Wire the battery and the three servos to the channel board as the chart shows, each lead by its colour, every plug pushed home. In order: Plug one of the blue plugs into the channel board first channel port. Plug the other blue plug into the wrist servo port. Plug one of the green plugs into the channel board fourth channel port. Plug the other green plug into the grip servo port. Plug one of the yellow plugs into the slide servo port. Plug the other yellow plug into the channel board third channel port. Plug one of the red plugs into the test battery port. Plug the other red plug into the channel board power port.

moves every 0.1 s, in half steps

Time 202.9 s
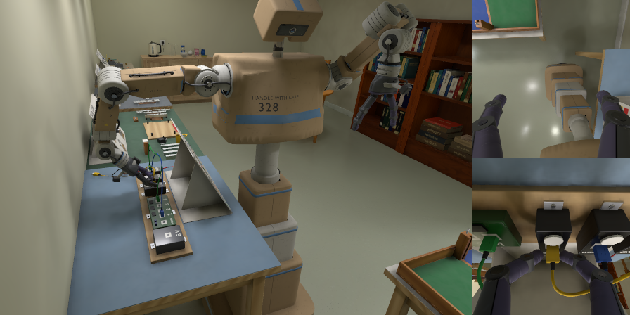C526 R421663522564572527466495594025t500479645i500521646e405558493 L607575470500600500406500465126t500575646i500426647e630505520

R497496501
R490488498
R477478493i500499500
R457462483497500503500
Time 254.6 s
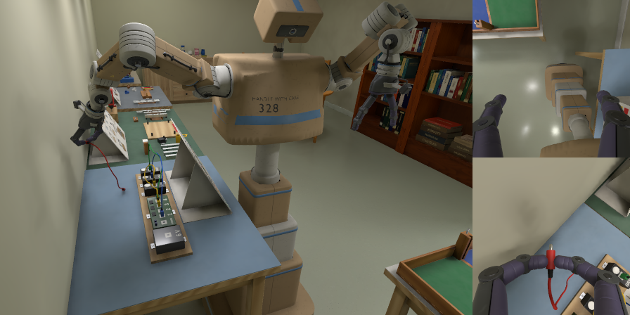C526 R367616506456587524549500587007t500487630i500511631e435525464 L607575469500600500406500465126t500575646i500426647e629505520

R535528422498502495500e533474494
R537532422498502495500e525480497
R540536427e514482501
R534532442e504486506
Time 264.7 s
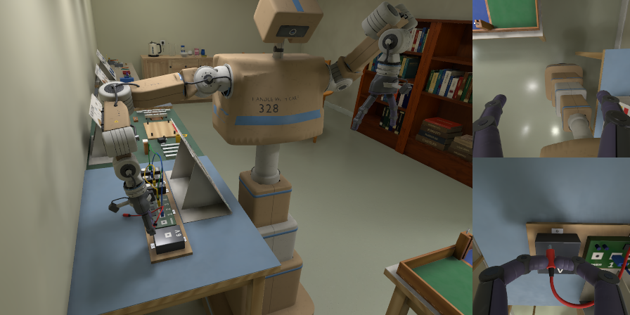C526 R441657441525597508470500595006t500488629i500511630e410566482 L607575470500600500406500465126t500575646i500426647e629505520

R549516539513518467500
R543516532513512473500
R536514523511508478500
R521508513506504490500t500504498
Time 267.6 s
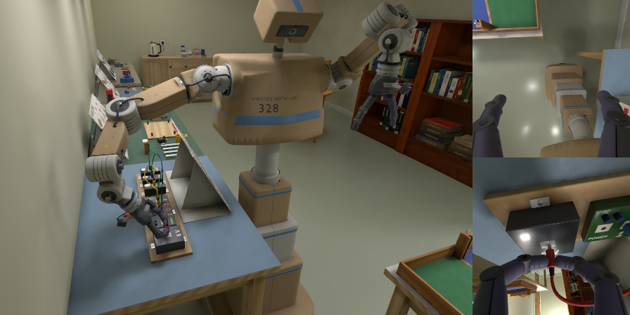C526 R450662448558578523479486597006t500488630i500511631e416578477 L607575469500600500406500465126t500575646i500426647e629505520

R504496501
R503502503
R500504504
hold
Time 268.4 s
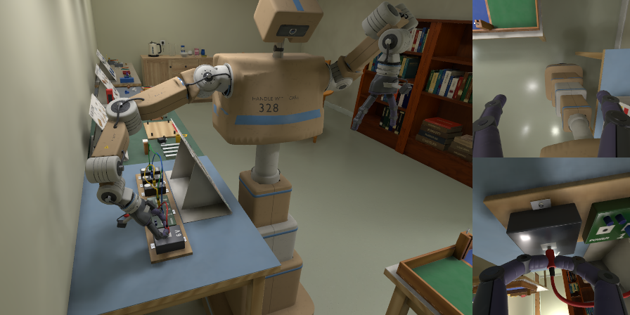C526 R450663447559578523479486597006t500488630i500511631e416578477 L607575470500600500406500465126t500575646i500426647e630505520

R503500503t500507496i500488493e503496493
R503502503t500510494i500484490
R502504505
R502506505
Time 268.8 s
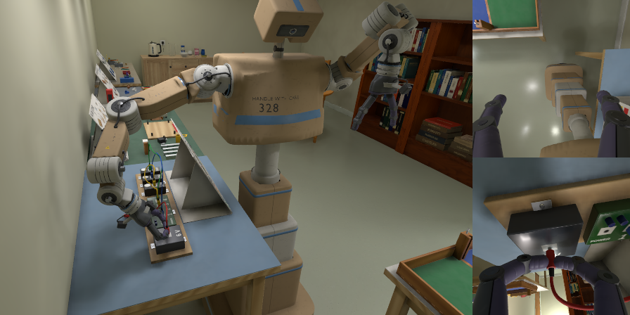C526 R450664447559578523480487597006t500488629i500511630e416577476 L607575470500600500406500465126t500575646i500426647e630505520

R502508505
R500510504e507502492
hold
R500508504
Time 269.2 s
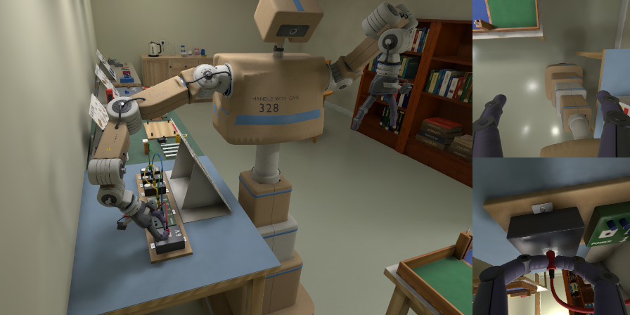C526 R450665447559578523479487597006t500489629i500511630e417577475 L607575470500600500406500465126t500575646i500426647e629505520

hold
hold
hold
R502498505496500500500t500507496i500488493
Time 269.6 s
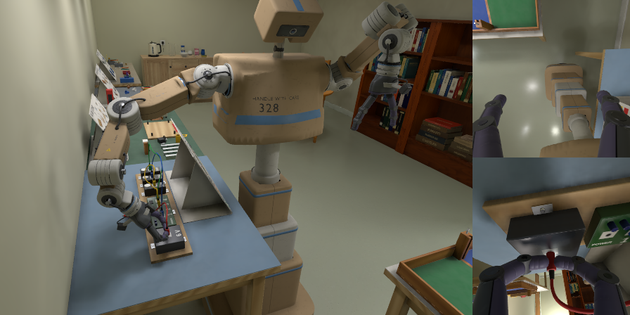C526 R450666447559578523480487597006t500489629i500511630e417577475 L607575470500600500406500465126t500575646i500426647e629505520

R502494505492500499500t500502499i500495498
R502494505488500497500t500499500i500501500
R506492507484500496500t500497500i500503500
R509492506484500496500t500495500i500505500
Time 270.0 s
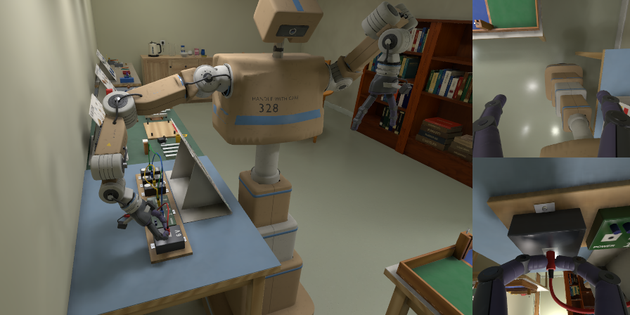C526 R450665447560578516479496598009t500486629i500513631e413574480 L607575469500600500406500465126t500575646i500426647e630505520

R509494506488500497500
Ri500503500
Ri500502500
hold
Rt500499501
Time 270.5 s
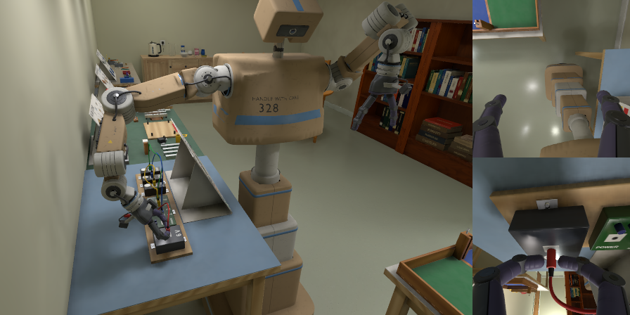C526 R451665447560579514479499598017t500483629i500516631e411571482 L607575469500600500406500465126t500575646i500426647e630505520

Rt500505501i500495500
R503496503
R505496504t500505500i500495500
Rt500499500i500498500
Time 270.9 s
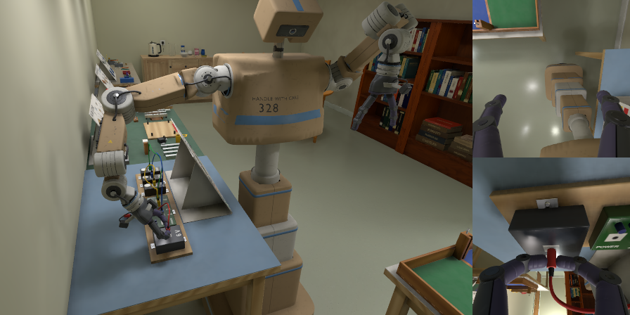C526 R451665447560579513479499598009t500487630i500513631e411571482 L607575470500600500406500465126t500575646i500426647e630505520

R503498503t500503497i500493496
R503498503t500508494i500486491
R503498503t500512492i500481487
R503500503i500483489
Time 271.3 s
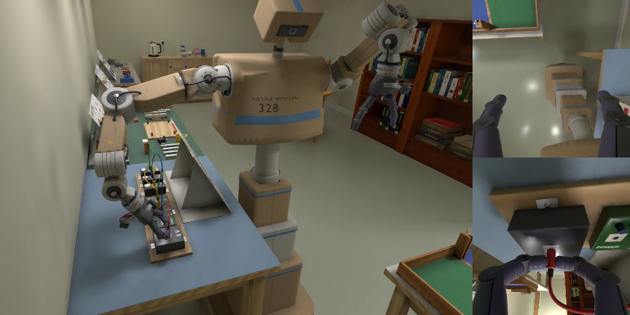C526 R452665447560579514479499598007t500488629i500511630e411572482 L607575470500600500406500465126t500575646i500426647e630505520

R502502505t500511494i500482489
R500504504
R500506504
R500508504
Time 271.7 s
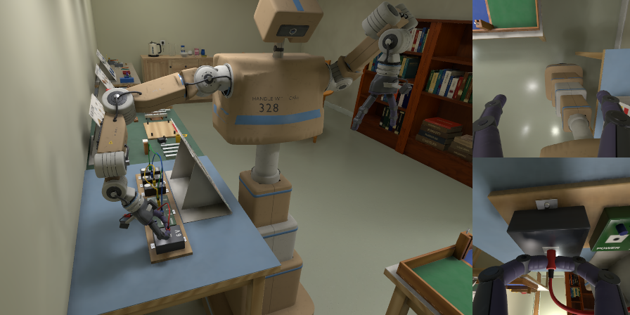C526 R451666447561578513479499598007t500488629i500511629e411572482 L607575470500600500406500465126t500575646i500426647e629505520

R500508504
hold
hold
hold
R503502503
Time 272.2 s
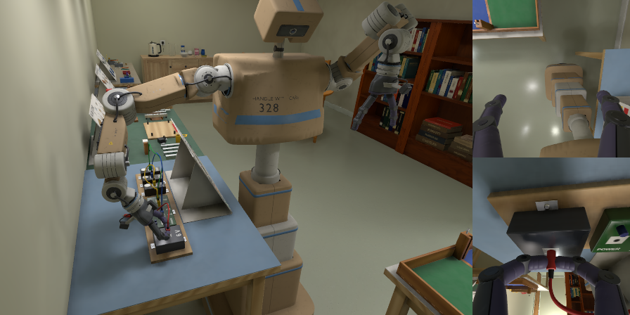C526 R451666447561578513479499598007t500488628i500512629e411573482 L607575470500600500406500465126t500575646i500426647e629505520

R503500503
R503498503
R503496503
R502494505
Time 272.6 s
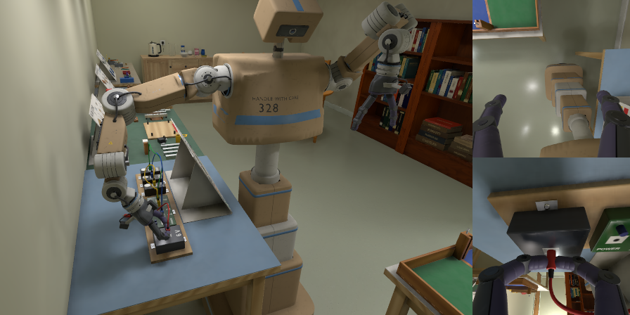C526 R451666447560579514479499598007t500488629i500511630e411572482 L607575469500600500406500465126t500575646i500426647e629505520

hold
hold
hold
hold
Rt500506497i500490495
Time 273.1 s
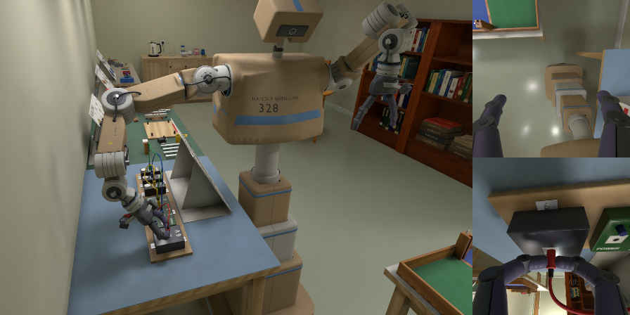C526 R451666447560579513479499598007t500488629i500511630e411572482 L607575469500600500406500465126t500575646i500426647e630505520

Rt500500499i500499500
Rt500498500i500502500
R503496503t500496500i500504500
R503496503t500492501i500508500
Rt500492501i500508500
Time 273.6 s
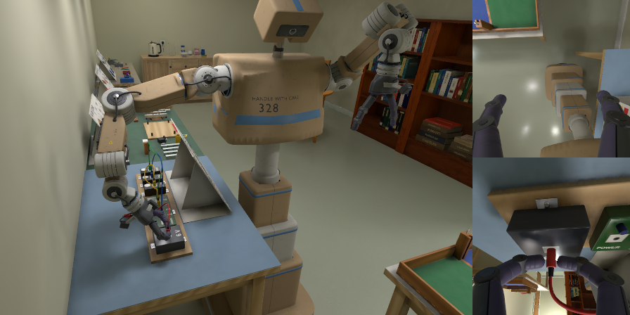C526 R452665447561578514479499598018t500482630i500516630e411572482 L607575470500600500406500465126t500575646i500426647e630505520

Rt500496500i500505500
Rt500499500
hold
hold
R497496503
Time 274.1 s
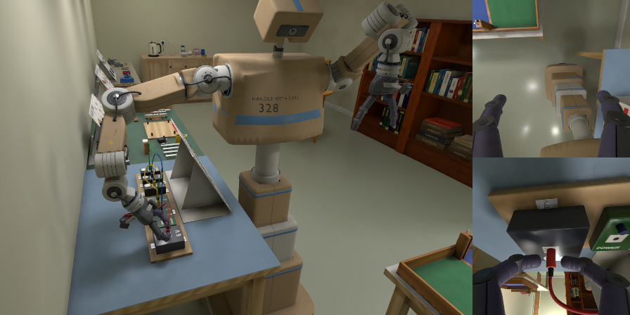C526 R452665447560579514479499598024t500479630i500520630e411572482 L607575470500600500406500465126t500575646i500426647e630505520

R487494499
R466486493499502502500
R443478486497506507500
R430470487496510516500
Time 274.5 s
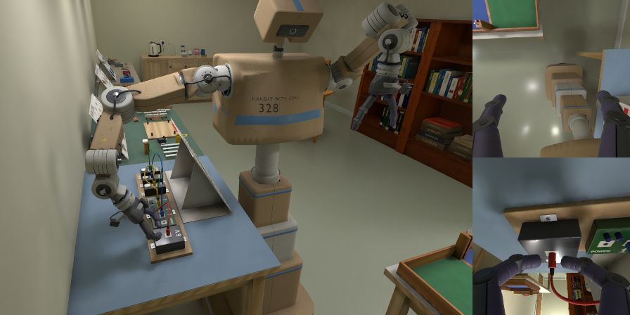C526 R443663445558580511482500598024t500479630i500520630e411571482 L607575469500600500406500465126t500575646i500426647e630505520

R431466496497516525500
R441464502497518529500
R457466506497520529500
R465470508497520529500
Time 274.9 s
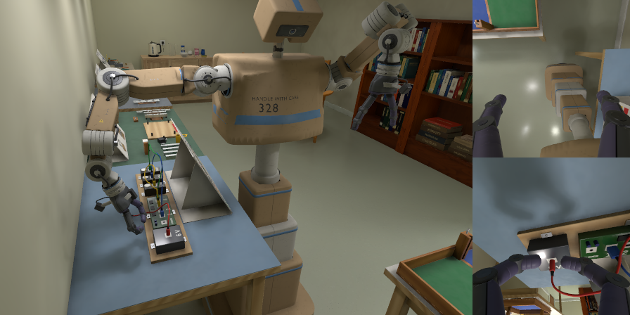C526 R431657445542590503495499600024t500479630i500520630e407558487 L607575470500600500406500465126t500575646i500426647e630505520

R469472507497520529500
R468472509497522529500
R472474510500522528500
R471476514502522529500
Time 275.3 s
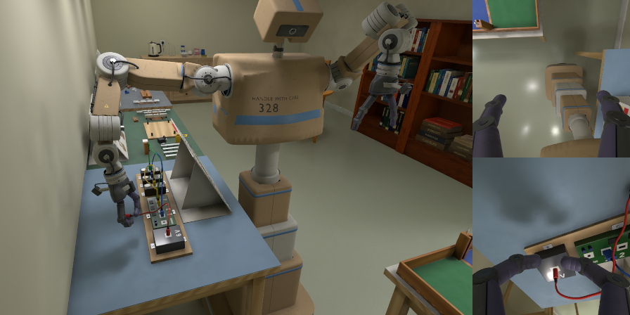C526 R424652446523597497510500599024t500479630i500520630e406547491 L607575470500600500406500465126t500575646i500426647e630505520

R470478516504522527500
R471480519505522526500
R472480521505522526500
R473482526507522526500
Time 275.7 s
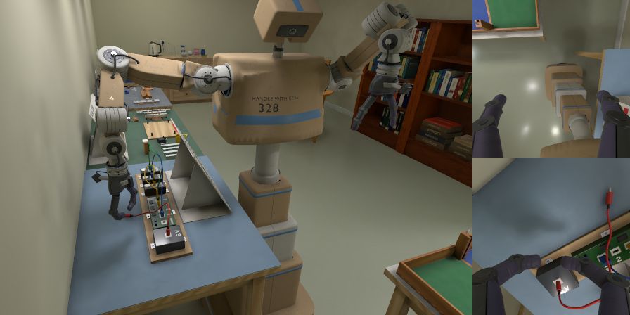C526 R417649449505600498526500597024t500479630i500520630e406543492 L607575470500600500406500465126t500575646i500426647e630505520

R472484528507524526500
R476488529508522523500
R482492523506518517500
R489494517504512510500
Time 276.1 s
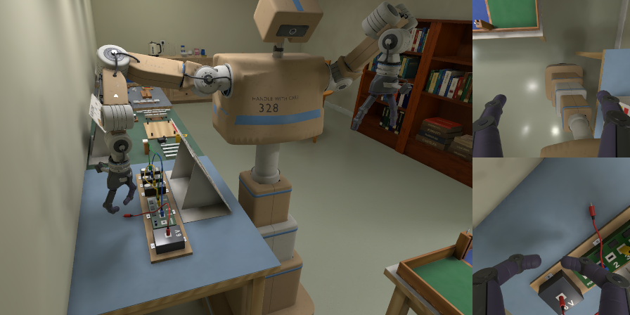C526 R412647454490599503540501592024t500479630i500520630e407542492 L607575470500600500406500465126t500575646i500426647e630505520

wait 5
R501498503
hold
hold
hold
R498498506 B500500501
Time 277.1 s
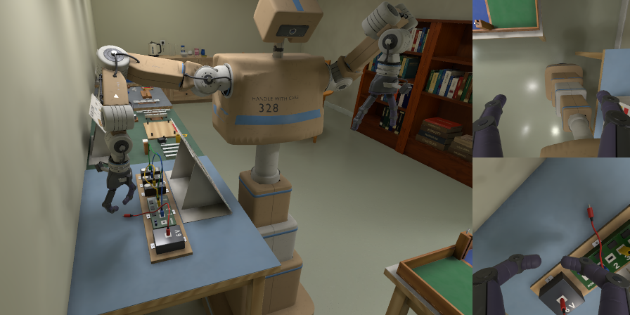C526 R411647454490599504541500591024t500479630i500520630e407543492 L607575470500600500406500465126t500575646i500426647e630505520

R496498509500502500500 B500500504
R492496514e497502507 B500500506
R490496520500504500500 B500500509
R485496526500506500500 B500500512
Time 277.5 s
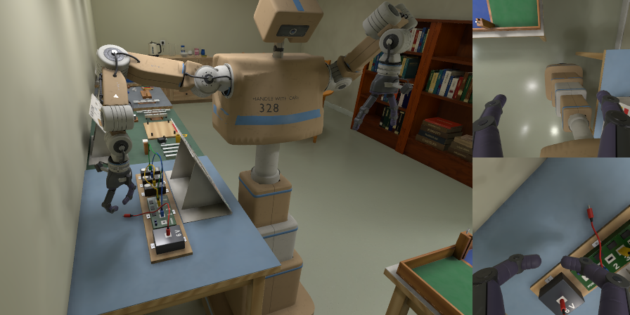C526 R411647455490599504541500591024t500479630i500520630e407542491 L608575471500600500407500464126t500575646i500426647e630505522

R482496532500506500500 B500500515
R479496534500506500500 B500500518
R477496538500508500500 B500500520
R473496540500510500500 B500500521
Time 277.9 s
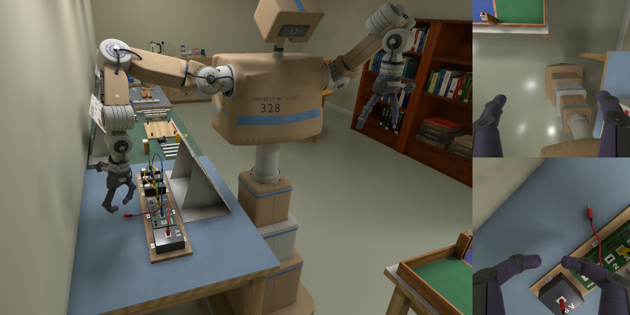C526 R411647455490599505541500591024t500479630i500520630e410537488 L612575474500600500409500459126t500575646i500426647e631505526

R470496544500510500500 B500500523
R471498546500510500500 B500500524
R472498546500510500500 B500500524
R470496547500510500500 B500500524
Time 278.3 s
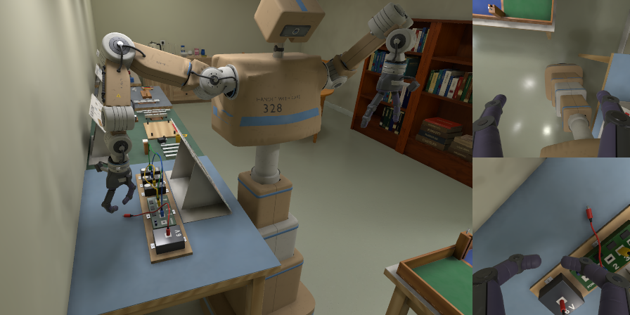C526 R411648455490599505541500591024t500479630i500520630e414533484 L616575479500600500412500453126t500575646i500426647e632505532

R472496546499508502500 B500500523
R473496542500508500500 B500500523
R476496539500508500500 B500500521
R476496535500508500500 B500500519
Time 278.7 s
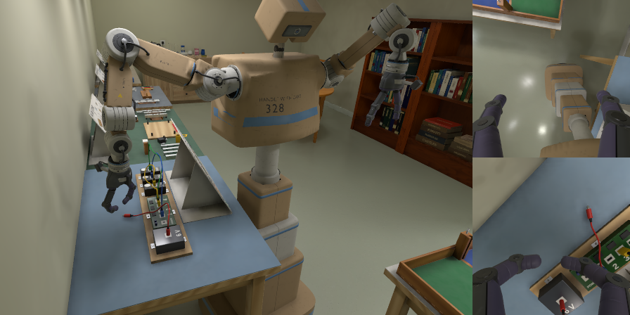C526 R411647455489599505541500591024t500479630i500520630e418529480 L620575484500600500415500448126t500575646i500426647e633505538

R479498532498508499500 B500500517
R482496527 B500500514
R487496523500504500500 B500500511
R492496519 B500500508
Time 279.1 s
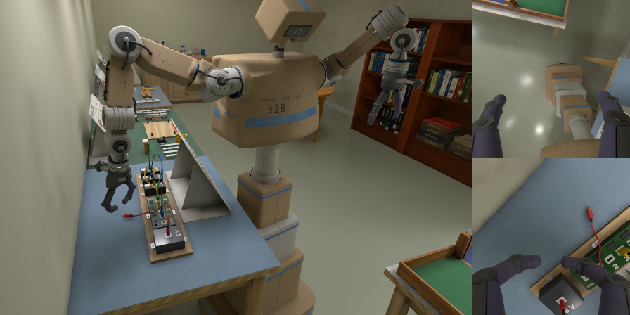C526 R411647455490599505541500591024t500479630i500520630e420527478 L623575488500600500417500444126t500575646i500426647e633505542

R495498511500502500500 B500500505
hold
hold
hold
